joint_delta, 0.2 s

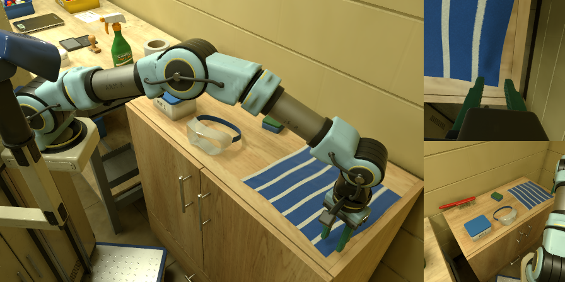R joints 99 63 -15 52 14 67 -64, -28 -822 23, 0 0 -100, -74 -67 0, 30. Torso joints 705. Camera -486 -596 688, 76 7 -65, 9 -100 -1

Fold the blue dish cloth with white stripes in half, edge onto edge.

R503504500504501493500500
